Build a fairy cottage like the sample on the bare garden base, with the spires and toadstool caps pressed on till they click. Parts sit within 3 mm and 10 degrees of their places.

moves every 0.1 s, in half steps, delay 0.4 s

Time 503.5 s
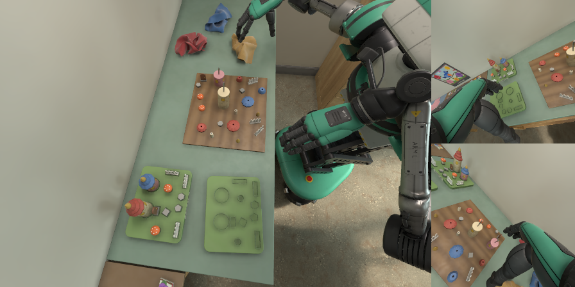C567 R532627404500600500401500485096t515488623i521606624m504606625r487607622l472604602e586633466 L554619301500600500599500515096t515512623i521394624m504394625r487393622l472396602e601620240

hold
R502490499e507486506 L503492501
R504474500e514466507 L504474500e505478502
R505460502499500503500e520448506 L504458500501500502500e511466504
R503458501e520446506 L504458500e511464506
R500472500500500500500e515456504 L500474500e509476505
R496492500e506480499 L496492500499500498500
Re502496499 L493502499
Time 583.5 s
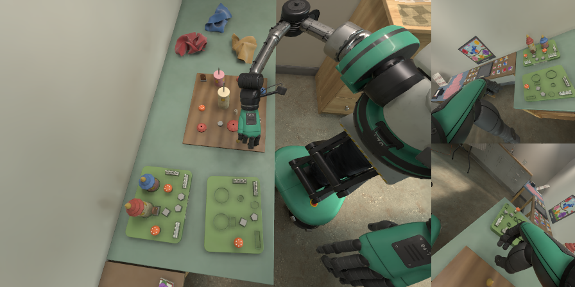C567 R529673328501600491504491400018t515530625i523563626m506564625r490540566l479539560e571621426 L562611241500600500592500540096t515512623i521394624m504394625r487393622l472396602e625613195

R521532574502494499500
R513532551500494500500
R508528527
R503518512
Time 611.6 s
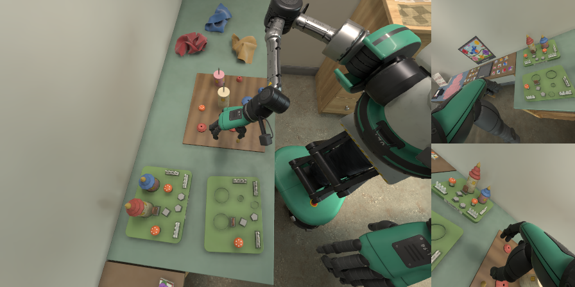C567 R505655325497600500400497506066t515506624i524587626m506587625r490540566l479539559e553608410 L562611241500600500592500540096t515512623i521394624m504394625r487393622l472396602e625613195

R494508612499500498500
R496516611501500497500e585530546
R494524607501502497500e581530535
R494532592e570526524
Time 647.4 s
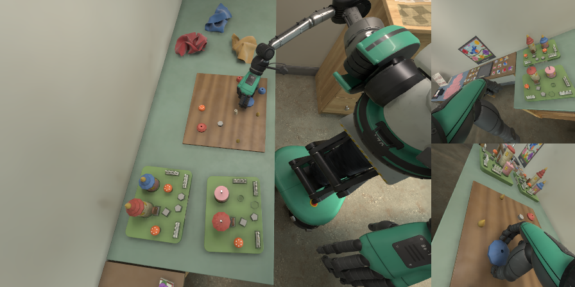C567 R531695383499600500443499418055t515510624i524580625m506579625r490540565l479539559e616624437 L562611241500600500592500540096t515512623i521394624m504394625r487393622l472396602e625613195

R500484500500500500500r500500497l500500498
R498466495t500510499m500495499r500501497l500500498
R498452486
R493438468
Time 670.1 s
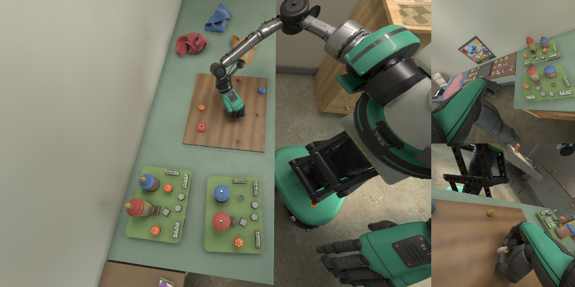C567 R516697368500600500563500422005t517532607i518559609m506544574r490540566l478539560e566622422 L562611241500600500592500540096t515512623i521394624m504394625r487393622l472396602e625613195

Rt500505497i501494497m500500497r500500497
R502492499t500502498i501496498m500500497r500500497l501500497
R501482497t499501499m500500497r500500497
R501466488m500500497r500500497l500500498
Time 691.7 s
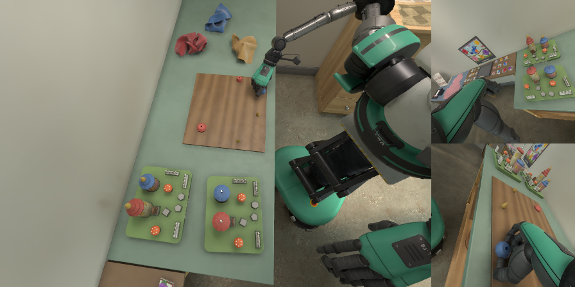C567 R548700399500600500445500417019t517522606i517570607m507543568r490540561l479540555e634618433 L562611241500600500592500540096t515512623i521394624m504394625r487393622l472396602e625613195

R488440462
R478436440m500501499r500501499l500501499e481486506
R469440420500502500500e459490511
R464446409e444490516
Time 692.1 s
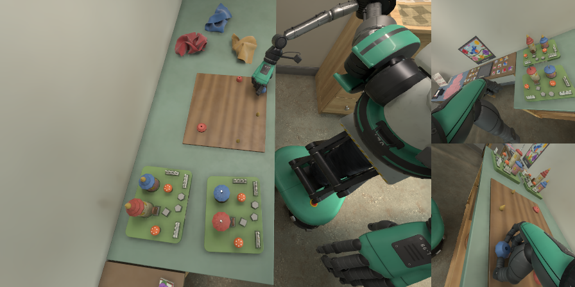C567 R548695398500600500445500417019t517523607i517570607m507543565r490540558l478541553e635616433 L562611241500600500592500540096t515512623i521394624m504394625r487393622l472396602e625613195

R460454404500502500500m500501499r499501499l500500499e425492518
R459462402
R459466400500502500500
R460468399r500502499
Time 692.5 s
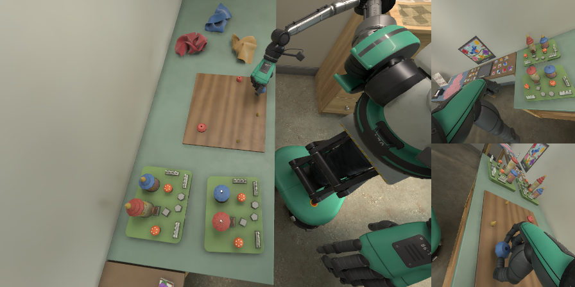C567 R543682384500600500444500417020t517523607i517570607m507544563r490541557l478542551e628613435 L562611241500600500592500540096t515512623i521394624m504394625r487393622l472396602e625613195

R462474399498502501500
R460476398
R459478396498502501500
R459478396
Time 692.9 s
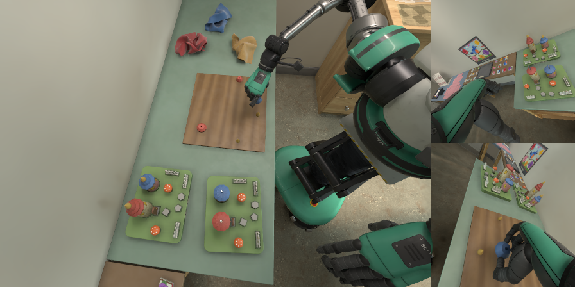C567 R534674364500600501443501418020t517523607i517570607m507545562r490542556l478542551e607613437 L562611241500600500592500540096t515512623i521394624m504394625r487393622l472396602e624613195

R459482396501504502500
R460486398
R460488398e397508429
R459488396498502501500
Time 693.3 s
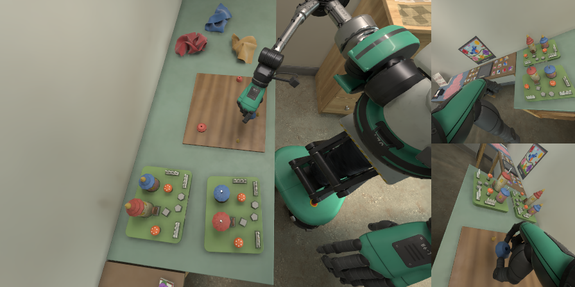C567 R526669342501600500443501418020t517523607i517570607m507545562r490543556l478542551e581616432 L562611241500600500592500540096t515512623i521394624m504394625r487393622l472396602e624613195

R457488397
R458494398500502500500
R456494399501502502500
R457496397
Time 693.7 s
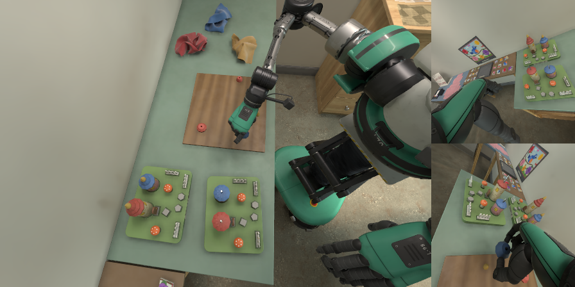C567 R517666320501600501441501419020t517523607i517570607m507545562r490543556l478542551e559618417 L562611241500600500592500540096t515512623i521394624m504394625r487393622l472396602e625613195

R457498397499502503500e451498403
R459502400e461496401
R463510416499502503500
R469514433
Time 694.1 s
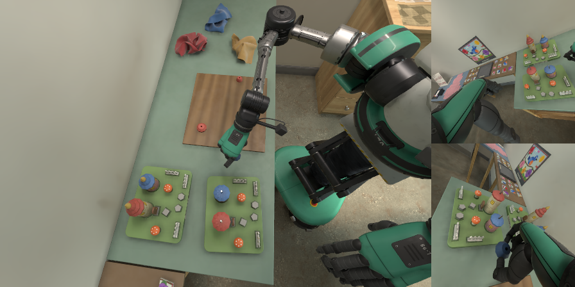C567 R509665298501600501440501420020t517523607i517570607m507545562r490543556l478542551e544619397 L562611241500600500592500540096t515512623i521394624m504394625r487393622l472396602e625613195

R478518459
R488516481500502500500
R494512496
hold
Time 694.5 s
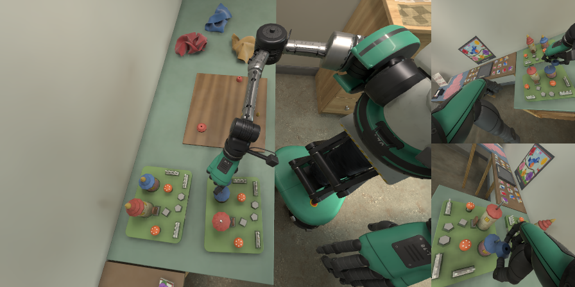C567 R501666279501600501440501420020t517523607i517570607m507545562r490543556l478542551e538620378 L562611241500600500592500540096t515512623i521394624m504394625r487393622l472396602e625613195

hold
hold
hold
R499502503
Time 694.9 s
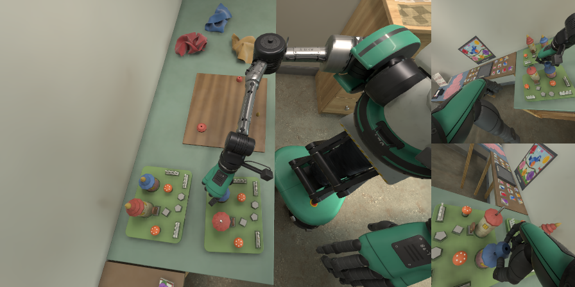C567 R499669274501600501439501421020t517523607i517570607m507545562r490543556l478542551e538621375 L562611241500600500592500540096t515512623i521394624m504394625r487393622l472396602e625613195

R499506503501502502500
R499510503
R501512502500502500500
R501512502
R500512500
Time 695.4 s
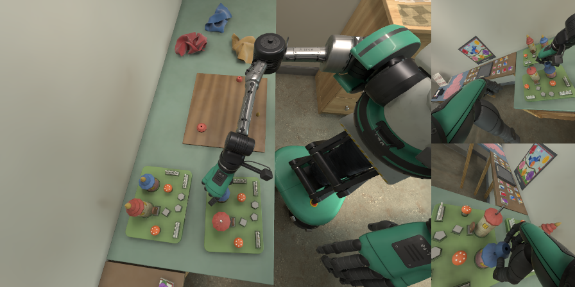C567 R498670275500600501438501421020t517523607i517570607m507545562r490543556l478542551e538621375 L562611241500600500592500540096t515512623i521394624m504394625r487393622l472396602e625613195

R500510500
R500510500
hold
hold
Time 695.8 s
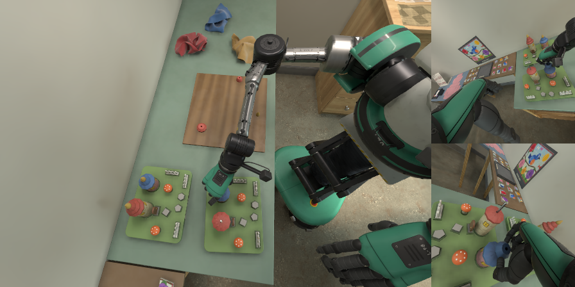C567 R498672275500600501438501422020t517522607i517570607m507545562r490543556l478542551e538622375 L562611241500600500592500540096t515512623i521394624m504394625r487393622l472396602e625613195

hold
hold
hold
hold
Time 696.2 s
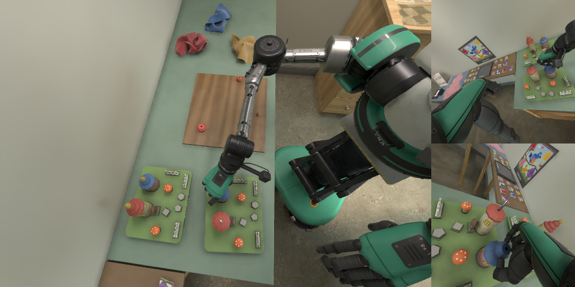C567 R498674275500600501438501422020t517522607i517570607m507545562r490543556l478542551e538623375 L562611241500600500592500540096t515512623i521394624m504394625r487393622l472396602e625613195

R502498499
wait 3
R501508502
R501518502
R500522500
R500516500t500505498i501494499
R500508500t500502500i500498500
Rt500499500i500501500
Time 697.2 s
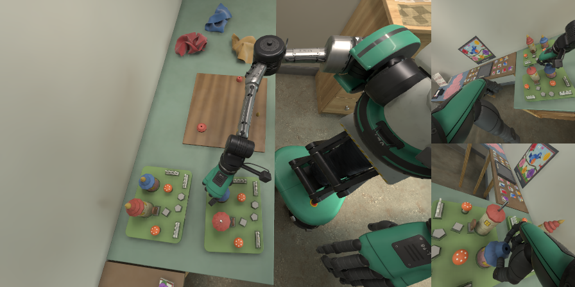C567 R499675275500600501438501422020t517522607i517570607m507545562r490543556l478542551e538623375 L562611241500600500592500540096t515512623i521394624m504394625r487393622l472396602e625613195

Rt500498500
Rt500498499i500502499
Rt500497500i500502500
Rt499496500i499505500m500499502r500499501l500499501
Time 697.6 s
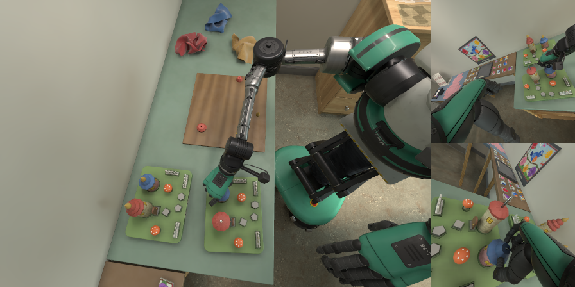C567 R498678275500600501438501422021t517522607i517570608m507545562r490543556l478542551e538624375 L562611241500600500592500540096t515512623i521394624m504394625r487393622l472396602e625613195

Rm500499506r500499502
Rt500499500r500498506l500499504
Rm500500506r500499504l501497505
Rm500500506r500499506l501499506
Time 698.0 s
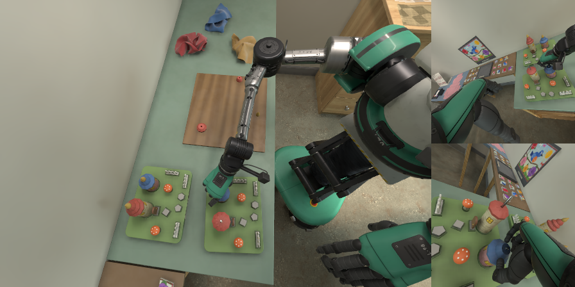C567 R498677275500600501438501422025t517519607i517573607m507545563r490543556l478542551e538624375 L562611241500600500592500540096t515512623i521394624m504394625r487393622l472396602e625613195

R501488502r500499505
R501474502t500504499i500497500m500500503r500499504l501500503
R503456507t501506499i501495500e499476513
R509448520500502500500r500500501
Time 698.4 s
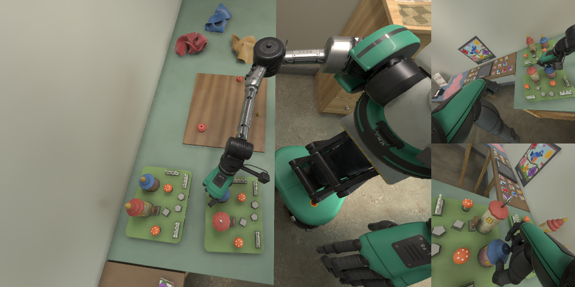C567 R498677275500600501438501422028t516517607i516577607m507544570r490541561l478539555e538624375 L562611241500600500592500540096t515512623i521394624m504394625r487393622l472396602e625613195

R515454550500506500500t500503500i500495500
R526466578500510500500i500496500
R532488599500510500500
R535504605500510500500t500501500i500500501
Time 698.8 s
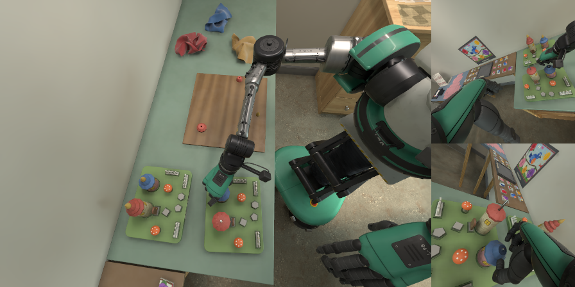C567 R499671276500600501438501422022t517522606i517573607m507544574r490540566l479539559e538621377 L562611241500600500592500540096t515512623i521394624m504394625r487393622l472396602e624613195

R534520607501512497500i500498500r500500499
R534530607501512497500i500499500r500500501
R533538606500512500500t500501500i500498499r500500501
R533546601500512500500i500501500
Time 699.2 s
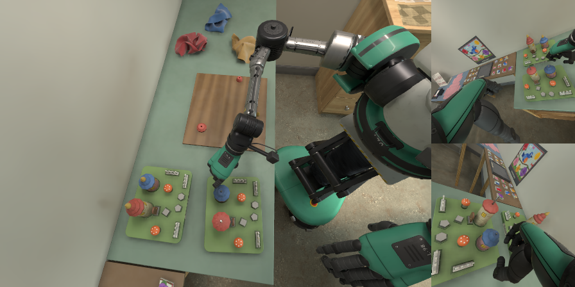C567 R504666292499600500433500426018t516524606i517569608m507544574r490540566l479539559e544619396 L562611241500600500592500540096t515512623i521394624m504394625r487393622l472396602e624613195

R531554596501510497500i500501500
R529560586501508497500
R523562567502506499500
R516558546500506500500
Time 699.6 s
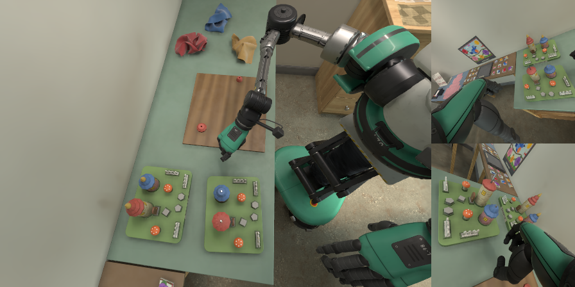C567 R511672314499600500426499432016t517525606i517567607m507544574r490540566l479539559e557621415 L562611241500600500592500540096t515512623i521394624m504394625r487393622l472396602e624613195

R509544525
R505530511
hold
R500504500
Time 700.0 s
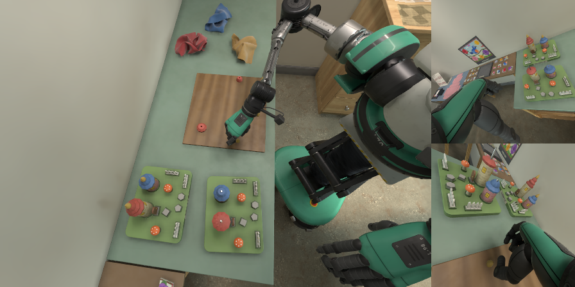C567 R516685330500600500423500437016t517525606i517568608m507544574r490540567l479539559e568621424 L562611241500600500592500540096t515512623i521394624m504394625r487393622l472396602e625613195

R500500500
hold
hold
hold
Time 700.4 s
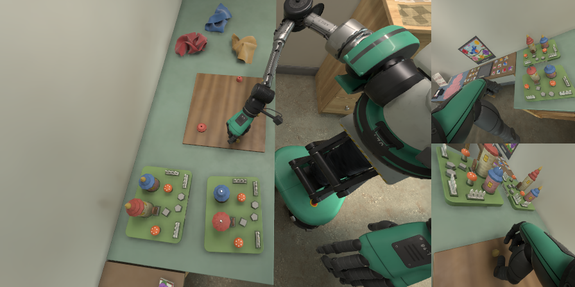C567 R517690333500600500422500437016t517525606i517568608m507544574r490540567l479539559e569621425 L562611241500600500592500540096t515512623i521394624m504394625r487393622l472396602e624613195

R500508500
R500518500
R502528499
R500534500
R500532500
R500524500t501502500i500497500
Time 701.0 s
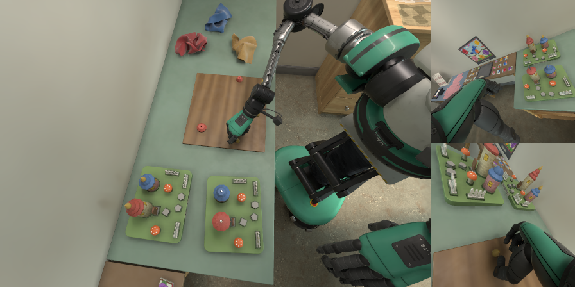C567 R517692333500600500422500437016t517525606i517568608m507544574r490540567l479539559e568622424 L562611241500600500592500540096t515512623i521394624m504394625r487393622l472396602e624613195

R500512500t501505500i501495500
R500506500
Ri500495500
Ri500495500
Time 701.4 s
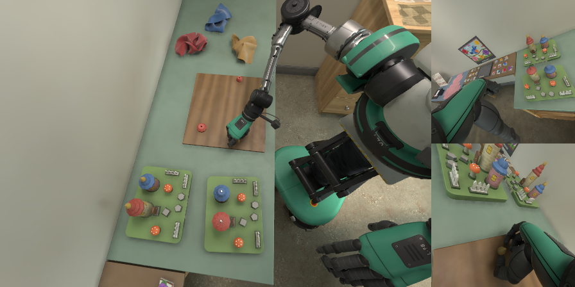C567 R517698333500600500422500437015t517526606i517568608m507544574r490540567l479539559e567623423 L562611241500600500592500540096t515512623i521394624m504394625r487393622l472396602e624613195

Rt500502500i500495500
Rt500502500i501495500
Rt500503500i500497500
Rt500501499i500498498r500500499
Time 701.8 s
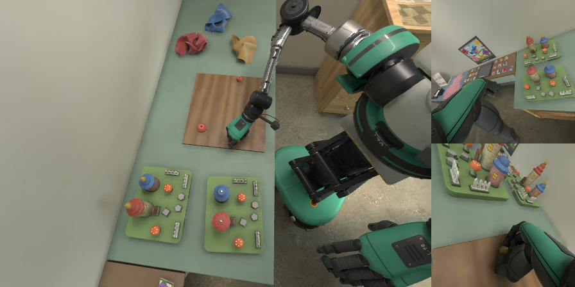C567 R517699333500600500422500437007t518531606i518561608m507544574r490540567l479539559e567623423 L562611241500600500592500540096t515512623i521394624m504394625r487393622l472396602e624613195

Rt501504498i501495497m500500497r500500497l500501498
Rt501507496i501493496l501500497
Rm500500497r500500497l501500497
R500492500t500505497i501494497m500500497r500500497l501500498
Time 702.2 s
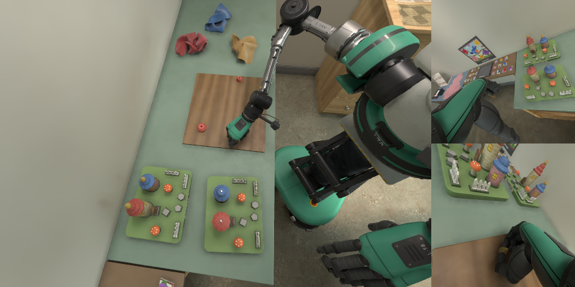C567 R517699333500600500422500437005t517531607i518559608m507544574r490540566l479539559e567623423 L562611241500600500592500540096t515512623i521394624m504394625r487393622l472396602e624613195

R500482500t500502498i501496498m500500497r500500497l500500498
R498466496i500497498m500500497r500500497l500500498
R499454492m500500497r500500497l500501498
R496438480m500500497r500501498e491484495
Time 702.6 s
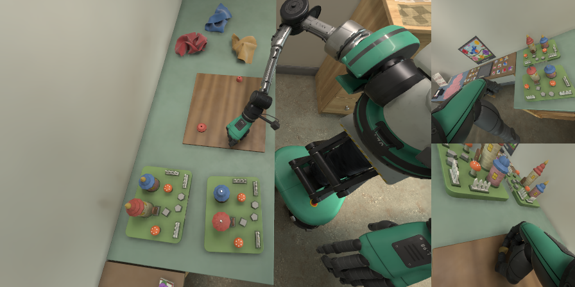C567 R517699333500600500422500437005t518532607i518559608m507544570r490540562l479539556e567623423 L562611241500600500592500540096t515512623i521394624m504394625r487393622l472396602e624613195

R489426465t500501499l500501499
R483422446
R480430434502498499500r499501499
R475438423
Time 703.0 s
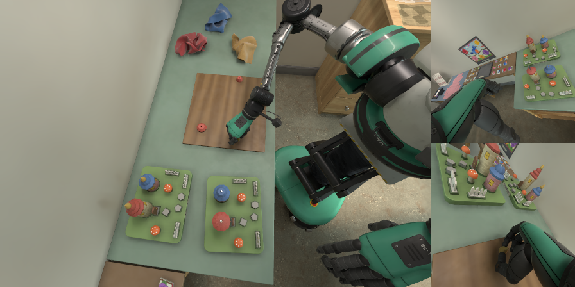C567 R517690331500600500422500438005t518532606i518560608m507544566r490540559l479540553e567621423 L562611241500600500592500540096t515512623i521394624m504394625r487393622l472396602e625613195

R474444415500498500500
R472452410
R470458406
R469468404500498500500e446490412
